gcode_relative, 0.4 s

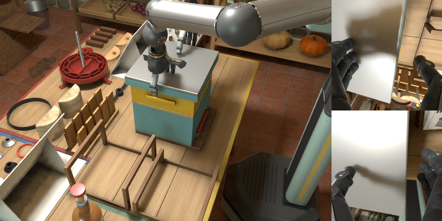R 547 47 338, 5 22 -97, -10 -97 -22, 108, tips 0 -64 145, 23 63 147, 0 62 147, -23 62 147. L 573 289 335, 1 -25 -97, 11 96 -25, 97, tips 0 58 146, 23 -58 147, 0 -57 147, -23 -58 147. Base. Camera 285 1189 1084, 21 -69 -69, -96 -28 -1

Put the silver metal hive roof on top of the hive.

T1 G91 G1 X-0.2 Y-2.6 Z-0.1 A0.0 B0.0 C0.0 S109.7
T2 G91 G1 X0.1 Y-1.7 Z0.7 A0.0 B0.0 C0.0 S99.4
